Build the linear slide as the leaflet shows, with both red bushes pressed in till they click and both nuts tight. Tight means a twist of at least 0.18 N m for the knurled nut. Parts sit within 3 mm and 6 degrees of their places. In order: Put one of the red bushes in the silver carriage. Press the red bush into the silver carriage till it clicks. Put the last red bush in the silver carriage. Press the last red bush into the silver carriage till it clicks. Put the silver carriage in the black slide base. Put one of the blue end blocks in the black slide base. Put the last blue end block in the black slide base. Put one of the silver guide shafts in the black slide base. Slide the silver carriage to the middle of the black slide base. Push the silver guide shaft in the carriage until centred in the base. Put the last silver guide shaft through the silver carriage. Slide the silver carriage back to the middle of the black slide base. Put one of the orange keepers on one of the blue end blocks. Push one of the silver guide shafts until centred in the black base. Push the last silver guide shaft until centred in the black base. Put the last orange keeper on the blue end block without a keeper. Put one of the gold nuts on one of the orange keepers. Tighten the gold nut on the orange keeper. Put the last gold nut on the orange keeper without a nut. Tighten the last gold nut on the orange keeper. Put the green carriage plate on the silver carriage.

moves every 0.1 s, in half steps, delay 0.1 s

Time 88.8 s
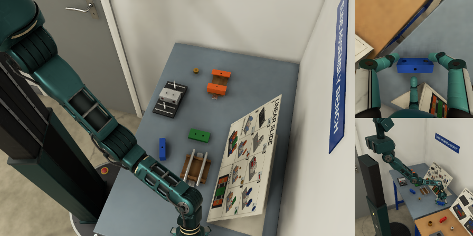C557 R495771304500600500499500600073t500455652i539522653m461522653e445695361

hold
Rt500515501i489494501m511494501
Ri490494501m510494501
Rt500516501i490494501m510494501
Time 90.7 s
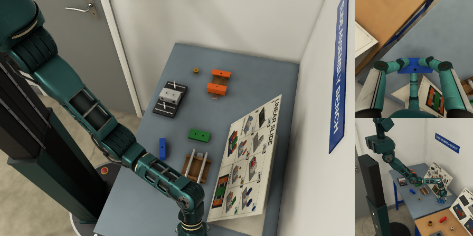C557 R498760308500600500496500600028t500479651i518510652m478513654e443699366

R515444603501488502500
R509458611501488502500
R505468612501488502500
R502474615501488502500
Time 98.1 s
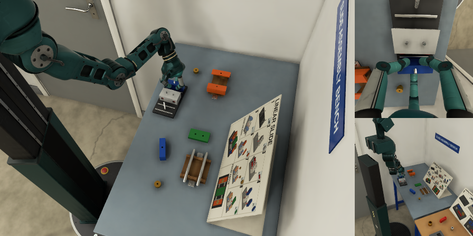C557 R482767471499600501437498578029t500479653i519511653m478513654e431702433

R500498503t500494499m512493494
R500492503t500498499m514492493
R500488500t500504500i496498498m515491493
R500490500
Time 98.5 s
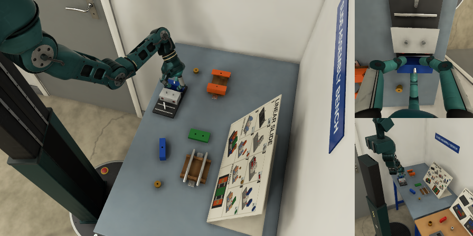C557 R482766472498600501437498577033t500473652i520511653m479512653e431702433

hold
Rm502499500
Rm504498500
Rm506497499
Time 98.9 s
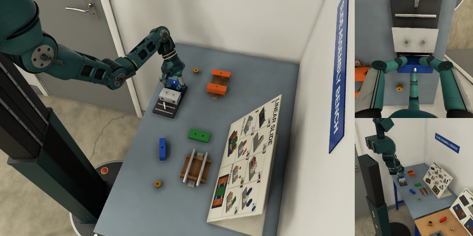C557 R482766471499600501437498577032t500474653i520512653m479512653e431702433

Rm509495497
Rm511493496
Rm513492494
R500502500
R497504497500502497500
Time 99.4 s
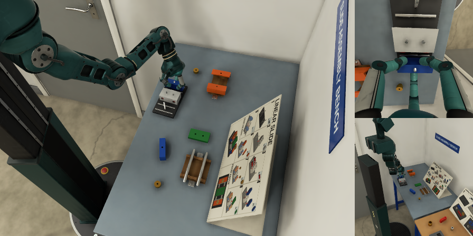C557 R482766471499600501437498577032t500474653i520512653m479512654e431702433

R497506497
R497506497m504498498
R500504500m505497496
R500502500500498500500m507496495
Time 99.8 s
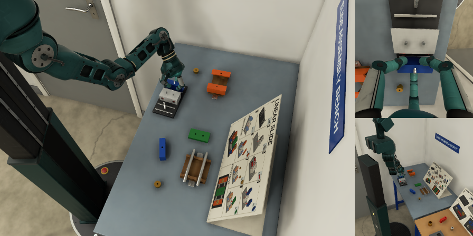C557 R482767471500600501437499578032t500475653i519511652m478513654e430702433

R501500502500496500500m510494495
R503500503500496500500m512493494
R501500502m514492495
R500500500
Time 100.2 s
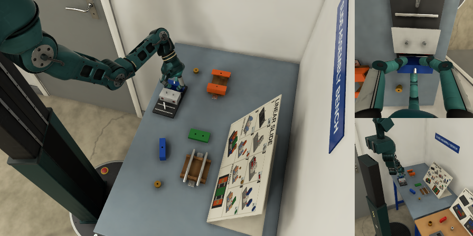C557 R482767471500600501436499576031t500475653i520511652m479512652e430702433

R499500498500502500500
R499500496500504500500m503498499
R499500496m505497498
R499502498500500500500m507496498
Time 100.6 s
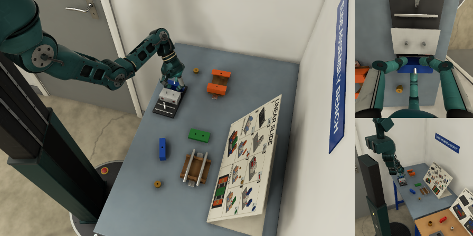C557 R482767471500600501437499578032t500475653i519511652m478513653e430702433

Rt500503500m511494497
Rt500504500m513492495
R500500500t500505500m515491494
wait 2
Rm504498497
Rm506496496
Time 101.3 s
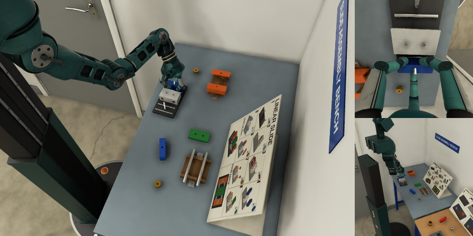C557 R482768471500600501437499577030t500477654i519511652m478513653e430702433

Rm508495495
Rm512493494
Rt500486499i510506500m502499497
Rt500490497i509505499m498501498
Rt500491496i508505498m495503499
Rt500493499i505503500m492505501
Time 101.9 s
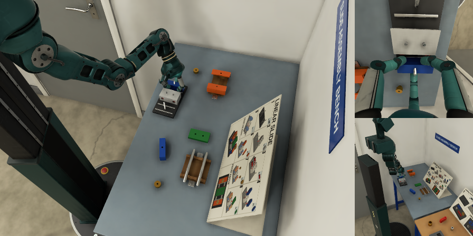C557 R482768471500600501437499577042t500468652i526515652m477513651e430702433

Rt500497502i501500501m494503502
R500500500t500501503m498501502
Rt500504501i498499501m501499501
Rt500504500m502499500
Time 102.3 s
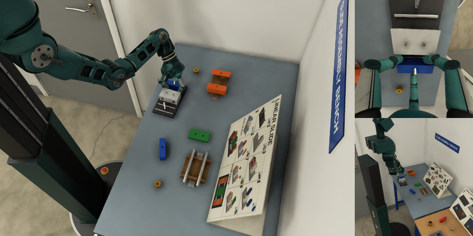C557 R482768471500600501437499577050t500465653i528516652m471517653e430702433

hold
hold
Rt500501500
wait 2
R500476500t500495500i505503500m496503500
R499450496t500489500i510506500m491505500
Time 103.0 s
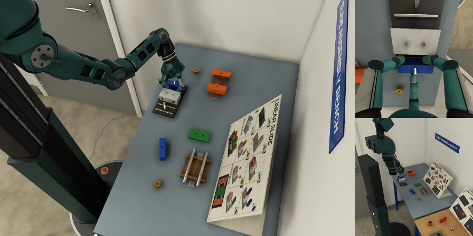C557 R482768471500600501437499577046t500469653i527516652m473516653e430702433

R495436470500502500500t500487500i511507500m489506500
R490436440500504500500
R488448413500506500500
R486464398498506501500
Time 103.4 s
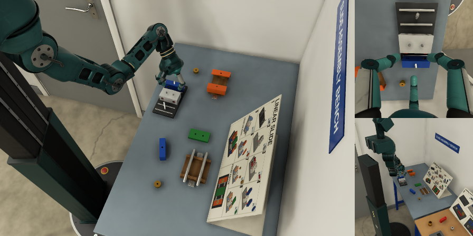C557 R481754463500600501438499578071t500456653i538522652m462522653e426707425

R484482390498506501500
R484490390498506501500
R484496392498506501500
R484500392497506500500
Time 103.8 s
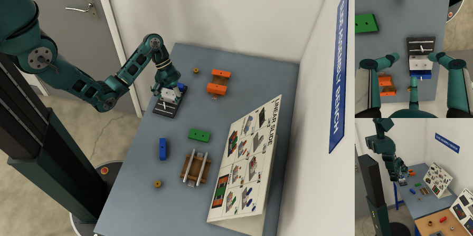C557 R478751441500600501441499581073t500455653i539522652m462522653e419713411

R484508392497506500500
R484512392498506501500
R485518394498506501500
R485524394497506500500
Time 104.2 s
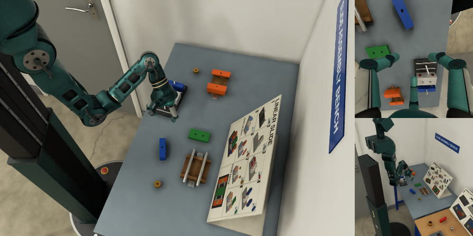C557 R474752419499600501445499583073t500455653i539522652m462522653e410716401

R486530404499506498500
R488534415499506498500
R489534435
R493530456497502500500
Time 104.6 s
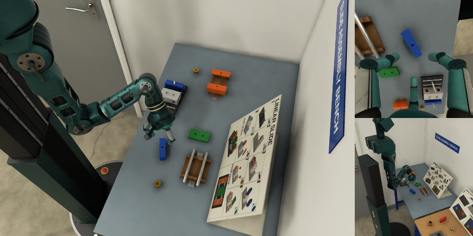C557 R472759399500600501448499586073t500455653i539522652m462522653e401716396

R496518477
hold
hold
hold
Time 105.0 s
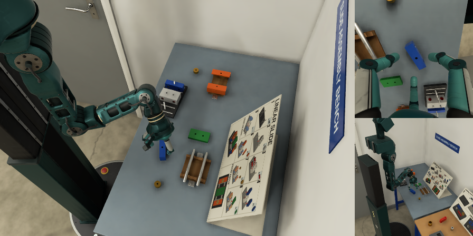C557 R471762395499600500449500586073t500455653i539522652m462522653e399716396

R500500500
hold
hold
R500520500
R500540500
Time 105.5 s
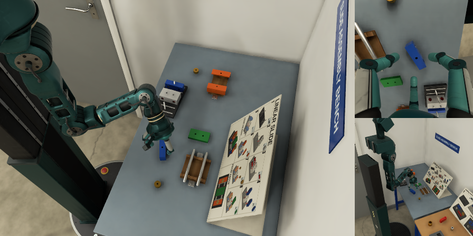C557 R471763395500600500449500586073t500455653i539522652m462522653e399716396

R497548500
R500540500
R500524500
hold
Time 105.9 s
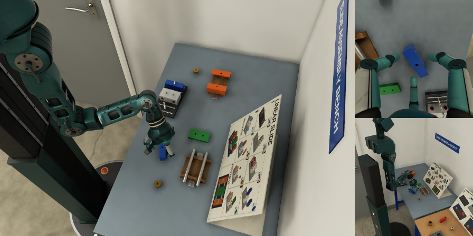C557 R471771395499600500449500586073t500455653i539522652m462522653e398716395

hold
hold
Rt500516501i490494501m511494501
hold
Rt500517500i490494501m511494500
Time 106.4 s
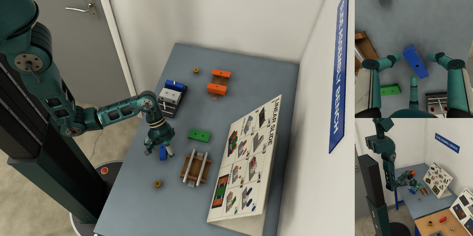C557 R471771395500600500449500586055t500466654i532519653m468518654e398716395

Rt500512499i489494500m512493499
Ri489494499m510494499
hold
Rt500503499i494497499
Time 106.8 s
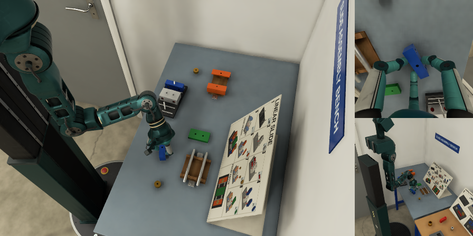C557 R471771395500600500449500586032t500477653i523513653m479512653e398716395

Rt500504499i492495498m504498499
Rt500505498i488493496m505497498
Rt500505498i486492495m506496497
Ri484491494m507496497
Rt500505497i484491492m508495496
R500496500m509495496
R500478500500496500500
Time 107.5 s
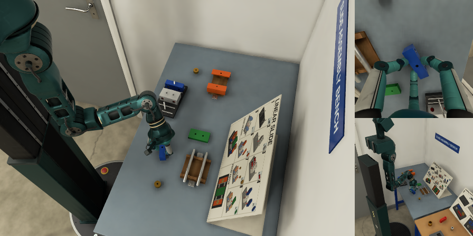C557 R471771395499600500449500586029t500478652i521512654m481511653e398716395

R500456503500488500500
R501442510500476500500
R500438518500468500500
R499440530500464500500
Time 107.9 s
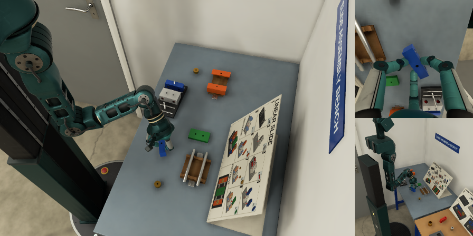C557 R471760397500600500437500577029t500478652i521512653m481511652e397716395

R500446540500464500500
R502454548500462500500
R503462556500462500500
R501470560501464502500
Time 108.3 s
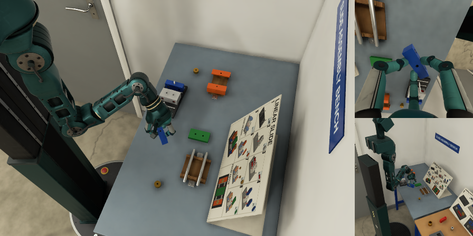C557 R471751406500600499418501558029t500479652i521512653m481511652e399716395

R501478562501464502500
R501484565501464502500
R502488567500464500500
R500494567500464500500
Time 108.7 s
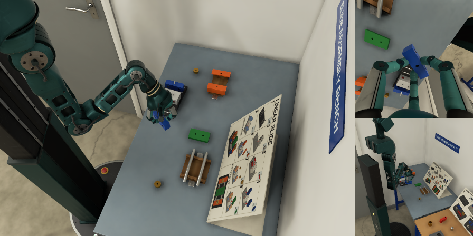C557 R471747420500600499406500535029t500479652i521512653m481511652e403716397

R502498567501462502500
R502502567501462502500
R502506567501464502500
R501512565501464502500
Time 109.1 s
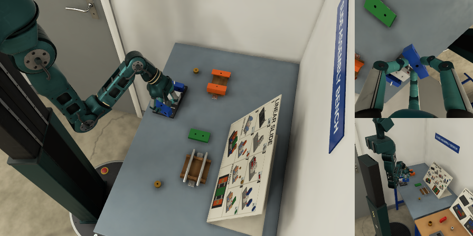C557 R472748434499600499400499508029t500479652i521512653m481511652e406716400

R501518562500464500500
R501522552502468499500
R500522540503474500500
R500512521503486500500
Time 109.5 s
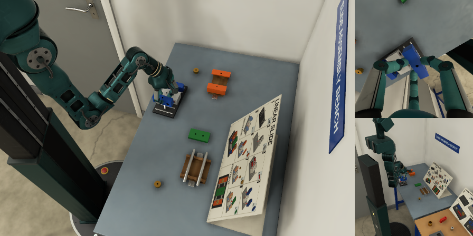C557 R472752445499600499401499485029t500479652i521512653m481511652e408716402

hold
hold
hold
R500500500
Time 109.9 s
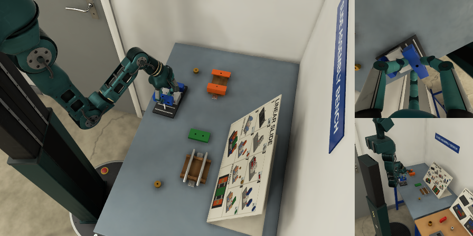C557 R472752446499600499401499483029t500479652i521512653m481511652e408716402

hold
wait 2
R501506502498502504500
R503514503497502508500
R503518503
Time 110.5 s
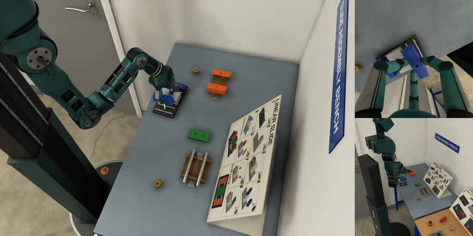C557 R472754446498600499401497484029t500479652i521512653m481511652e409716403

R501518502
R498512501
hold
hold
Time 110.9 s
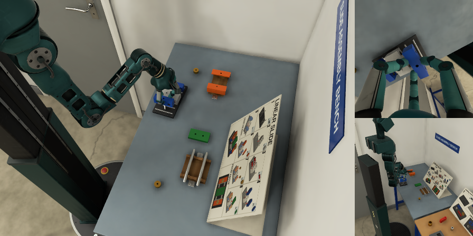C557 R472757447496600498401495484029t500479652i521512653m481511652e409716403

hold
hold
R502514499
R499528498
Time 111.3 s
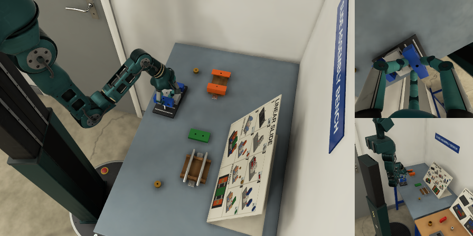C557 R472758447496600498401496484029t500479652i521512653m481511652e409716403

R497536497
R499534498
R499530498
R499522498
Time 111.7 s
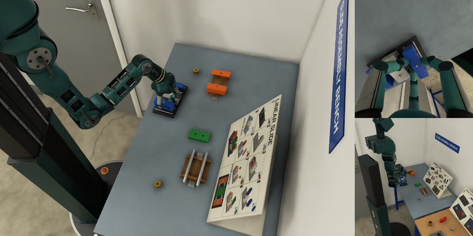C557 R472765446496600498401495484029t500479652i521512653m481511652e408716402

R499514498
hold
R500502500
hold
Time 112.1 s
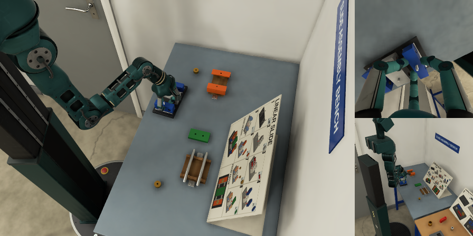C557 R472767447496600498401496484029t500479652i521512653m481511652e407716402

R501502502
hold
R500502500
R499502498
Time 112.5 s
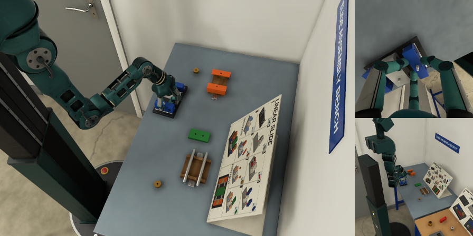C557 R472767447496600498401495484029t500479651i521512653m481511652e408716402

R499502496
R499504496
R499506498498500501500
hold
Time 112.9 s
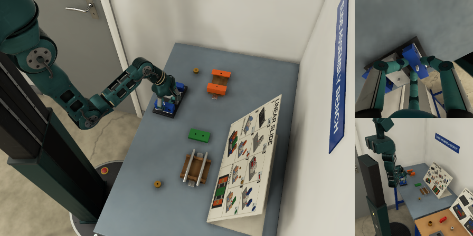C557 R472767447496600498401496484029t500479651i521512653m481511652e408716402

Rt500499501i496498499m500500501
Rt500499502i494497498
Rt500499503i492495498
Ri489494497m502499500
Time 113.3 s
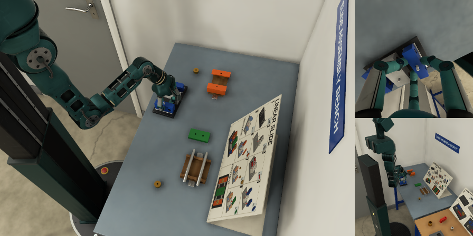C557 R472767447496600497401495484031t500477654i522512653m480512653e408716402

Rt500502501i486492495m503498498
R499506498500500500500t500503499i485492495m504498498
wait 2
R499498498
R499492498
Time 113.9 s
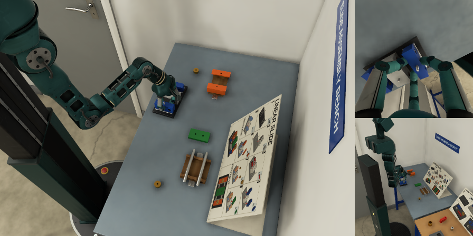C557 R472767447496600497401495484030t500477654i521512654m480511653e408716402

hold
hold
hold
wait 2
R502500499498502501500
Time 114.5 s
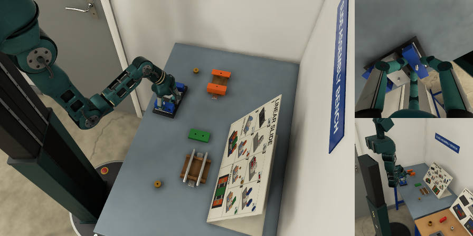C557 R472766446496600497401495484030t500477654i521512654m480511653e408716402

R503500497498504504500
R502502499498504504500
R502502499
R500502500500498500500
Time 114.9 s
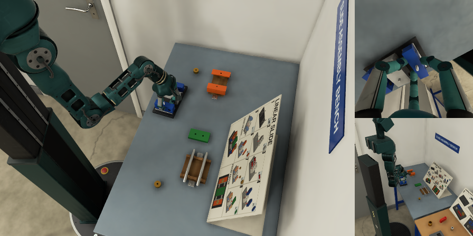C557 R472767446493600496401493487030t500477654i521512654m480512653e409716403

R501502502500496500500
R500502503500496500500
R500502503500496500500
R500502500500500500500
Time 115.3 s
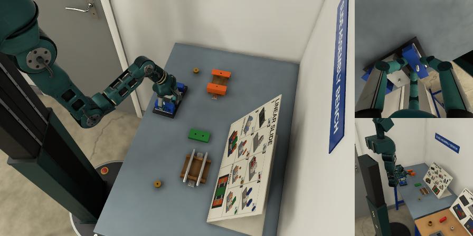C557 R472767447494600496401493484030t500477654i521512654m480512653e409716403

R499502498
R497502497500502500500
R499504496500502500500
hold
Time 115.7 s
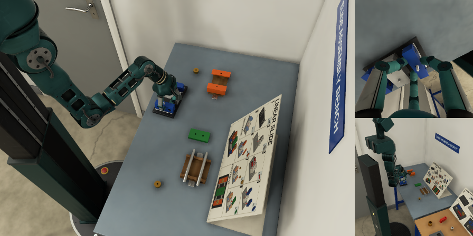C557 R472767447494600496401493485030t500477654i521512654m480512653e409716403

R499506498t500502496i496498496m502499499
Rt500503495m503498499
Rt500505494m504498499
Rt500506496i492495496m505497499
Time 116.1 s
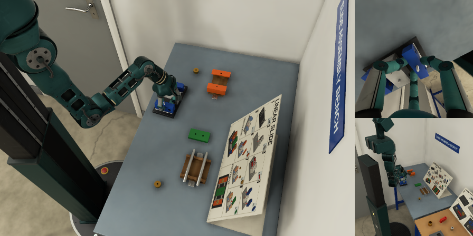C557 R472767447494600496401493485031t500477651i522513653m480511653e409716403

Rt500506498i489493495
Rt500506501i487492495m505497498
hold
hold
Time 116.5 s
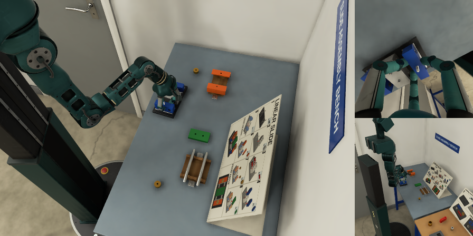C557 R472767447494600496401493486029t500479652i522513652m481511653e409716403

Rt500499501i496498500m500500499
Rt500498501i493496500
R499496498t500497501i490494499
R499490498t500497501i489494498m501499499
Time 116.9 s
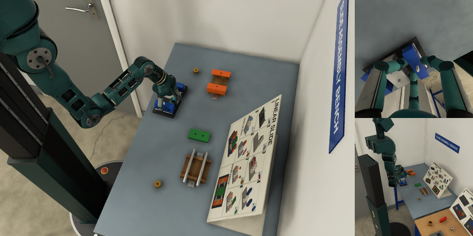C557 R472767446494600496401493486031t500477653i522513654m480511652e409716403

Ri486492495m503499499
R502494499t500501499i485491493m504498499
hold
hold
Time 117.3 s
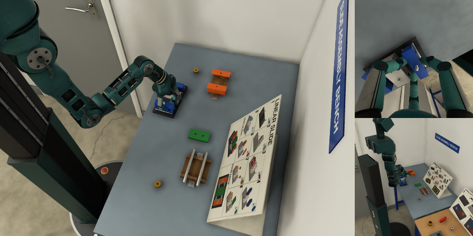C557 R472766446494600496401493486031t500476653i521512655m480512653e409716403

hold
R500500500499498498500
R499502498497496500500t500505499i497499497m503498499
R499504498t500507499i499499497m505497499
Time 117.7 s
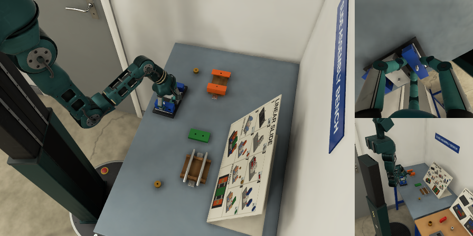C557 R472766446494600495401493484031t500476653i521512654m480512653e409716403

R499504498497500500500t500509498m506496498
R499504498497504500500t500510497i495497496m507496498
R500502500500506500500i491495495m508496497
R500502500500506500500t500505497i487493494
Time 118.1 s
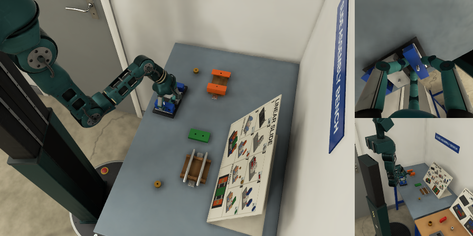C557 R472767447494600494401494486027t500482652i523514653m482510652e409715404

R502502499500504500500
R500500497500500500500t500495501i494496500m498501501
R499500496500496500500t500492502i490494500m496502501
R498500494t500490502i491495500m495503501
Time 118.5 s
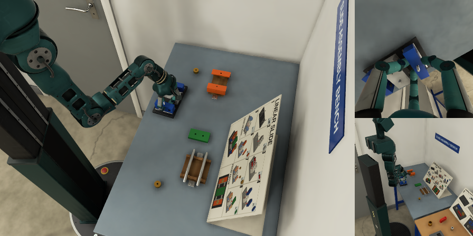C557 R472767447494600494401494487030t500478653i523513654m481511653e409715404

R496502495498496501500i488493498m496502500
R497504497498498501500t500498500i486492494m498501499
R500506500500502500500t500506499m502499498
hold
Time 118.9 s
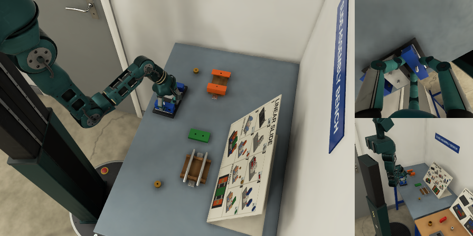C557 R472767446494600494401493486034t500472654i519511654m477513653e409716403

Rt500509499i499500498m505497500
Rt500513497i500500497m508495500
Rt500517494i500500497m509495500
Rt500517493i497498496m510494499
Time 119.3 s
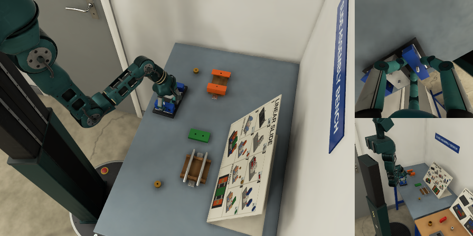C557 R472768447494600494401494486029t500480653i523513653m481511654e409716403

R497502497t500514493i492495496m509495497
Rt500508495i487493496m507496496
hold
hold
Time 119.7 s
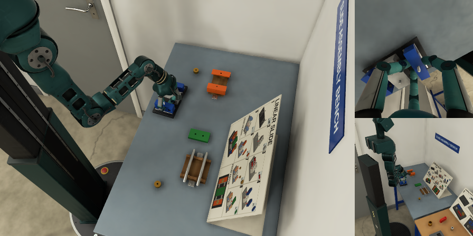C557 R473768447494600494401494486024t500484650i524514652m484509653e409716404

R498492494t500490504i491495500m495503499
R498488494t500485505i490494500m493504499
R499488496t500481505m493504498
R499494498t500487503i486492496m495503499
